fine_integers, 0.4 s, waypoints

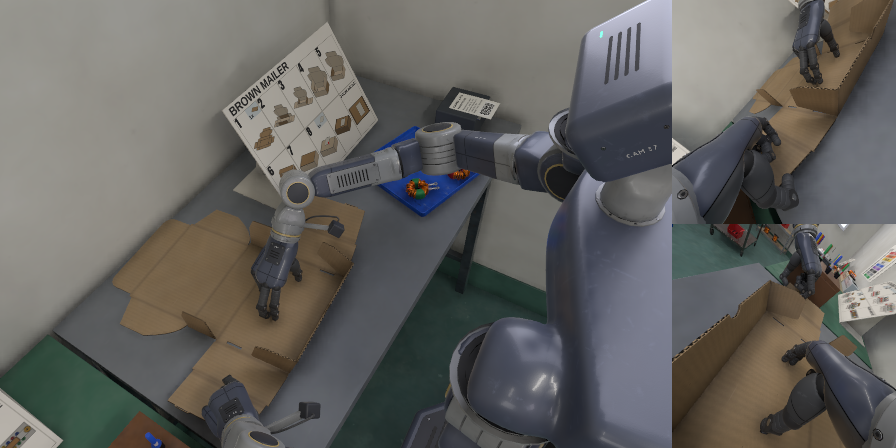R 529 27 15, 1 2 -100, 0 100 2, 90, tips 16 -7 124, 23 96 126, 6 100 124, -10 41 65, -21 39 58. L 456 276 27, 16 -9 -98, -85 49 -18, 28, tips 15 -17 107, 16 -77 108, 6 -44 75, -10 -40 66, -21 -39 59. Base. Camera 105 477 922, 35 -56 -75, -88 -47 -6
52922,2742,1543,16,31323,258,9027,1600,-718,12362,2294,9642,12578,584,9975,12426,-981,4061,6484,-2144,3917,5828,45618,27619,2701,-15265,26340,-2458,2836,1476,-1717,10672,1612,-7745,10772,602,-4361,7471,-952,-4015,6612,-2138,-3946,5944,0,0,0

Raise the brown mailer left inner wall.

52647,2443,-260,-129,31413,-52,7519,1496,-329,12442,2364,9641,12597,650,9775,12521,-984,4065,6503,-2078,3915,5755,45850,26677,5347,-14213,26410,-3575,2678,1378,-1832,10553,1577,-7681,10730,603,-4369,7453,-953,-4019,6615,-2116,-3945,5877,0,-14,-4
